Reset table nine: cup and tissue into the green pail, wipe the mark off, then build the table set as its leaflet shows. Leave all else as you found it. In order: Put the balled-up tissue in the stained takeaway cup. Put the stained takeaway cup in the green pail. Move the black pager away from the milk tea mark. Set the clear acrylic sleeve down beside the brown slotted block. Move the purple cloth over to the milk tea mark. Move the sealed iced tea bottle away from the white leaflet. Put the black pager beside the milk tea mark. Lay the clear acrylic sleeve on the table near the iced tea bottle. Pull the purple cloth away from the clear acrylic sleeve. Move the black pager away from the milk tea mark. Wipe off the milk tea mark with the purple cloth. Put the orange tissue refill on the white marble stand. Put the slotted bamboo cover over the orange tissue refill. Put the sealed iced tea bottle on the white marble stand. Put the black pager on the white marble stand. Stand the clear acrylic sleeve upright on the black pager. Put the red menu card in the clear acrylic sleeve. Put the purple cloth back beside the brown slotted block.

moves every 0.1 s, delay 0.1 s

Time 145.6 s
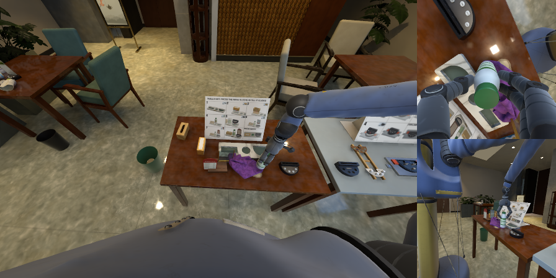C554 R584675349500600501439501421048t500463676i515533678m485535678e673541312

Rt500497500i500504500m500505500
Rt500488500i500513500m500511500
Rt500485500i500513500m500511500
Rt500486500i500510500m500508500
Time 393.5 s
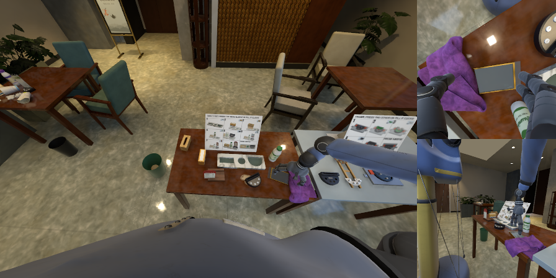C554 R628723338500600500420500559132t500421677i515576678m485576678e689584266

R445497503501513501500t500506500i500487500m500488500
R444500502501513501500t500507500i500488500m500488500
R444502503501513501500t500507500i500488500m500488500
R445504503501513501500t500508500i500488500m500488500e478523532
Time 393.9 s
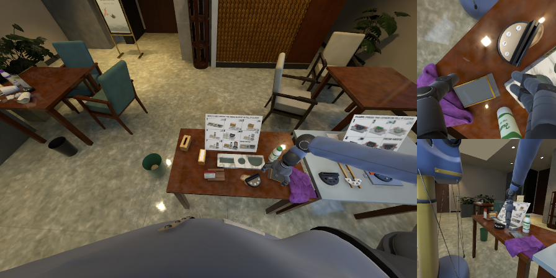C554 R605722340499600502433498575109t500430677i515561678m485562678e684592277

R448506503501512500500t500509500i500488500m500488500e478521532
R454505503501511500500t500509500i500488500m500488500
R464504501500508501500t500510500i500488500m500488500
R476502500500505501500t500510500i500488500m500488500
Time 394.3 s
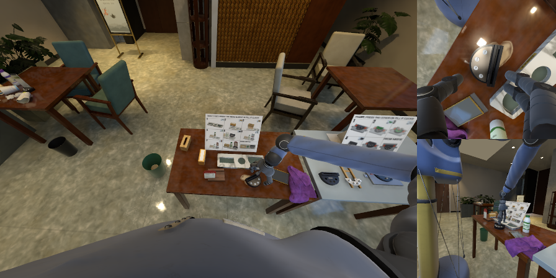C554 R585724341499600503447496585088t500439677i515549678m485549678e674602291

R487500500t500510500i500488500m500488500
R495499499500501500500t500511500i500489500m500488500
R499499499t500512500i500495500m500495500
Rt500512500i500496500m500495500
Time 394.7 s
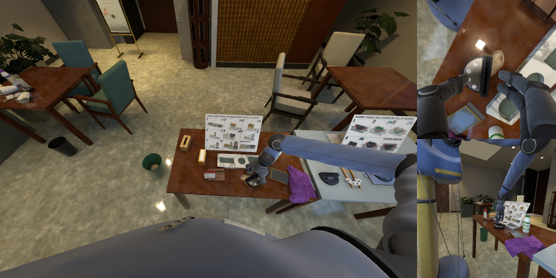C554 R576725342498600503453496588058t500452677i515533678m485533678e671605295

Rt500512500m500498500
Rt500502499i500497499m500497499
Rt500509497i500492498m500492498
Rt500502500i500501500m500499500
